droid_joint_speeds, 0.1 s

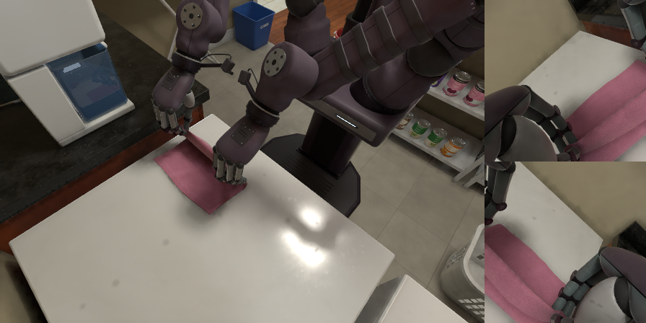R joints 8 21 9 131 -122 16 102, 577 -146 920, 0 0 -100, 99 16 0, 0, tips 14 33 140, 19 47 142, 4 45 140, -13 42 136, -27 44 121. L joints -4 30 17 128 -109 33 107, 572 29 919, 0 0 -100, -100 8 0, 0, tips 16 -37 139, 21 -52 141, 3 -49 140, -12 -44 136, -27 -47 121. Torso joints 507. Camera 807 264 1408, -44 -39 -81, -70 71 4

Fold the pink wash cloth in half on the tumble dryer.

[0.15, 0.34, 0.08, -0.27, -0.24, 0.05, 0.11, 1.00, 0.000, 0.000, 0.000, 0.000, 0.000, 0.000, 0.000, 0.000, 0.000, 0.000, 0.000, 0.000, 0.000, 0.000, 0.000, 0.06, 0.30, -0.06, -0.28, -0.18, -0.03, 0.03, 1.00, 0.000, 0.000, 0.000, 0.000, 0.000, 0.000, 0.000, 0.000, 0.000, 0.000, 0.000, 0.000, 0.000, 0.000, 0.000, 0.000]
